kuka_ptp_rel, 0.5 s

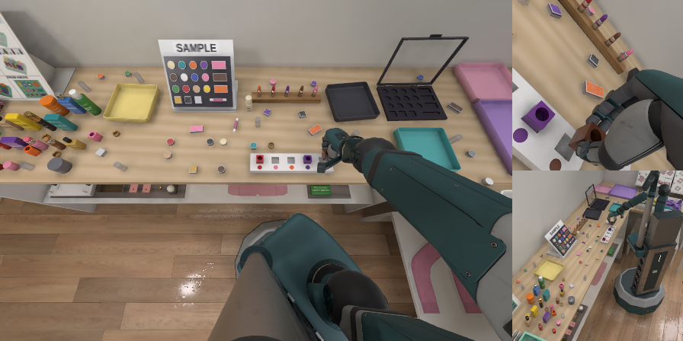R joints -46 -8 142 9 -10, 322 282 79, 8 -6 -99, 59 80 0, 20, tips 16 29 124, 20 64 126, 4 65 125. Torso joints 480. Base. Head 52 69. Camera -25 217 606, 23 28 -93, 78 -62 0

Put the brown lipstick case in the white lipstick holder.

PTP_REL {A1 -0.05, A2 2.37, A3 1.39, A4 -3.76, A5 0.04}
GRIP(5.0)
SET_thumb({thumb_x -1.0, thumb_y -1.0, thumb_z 0.0})
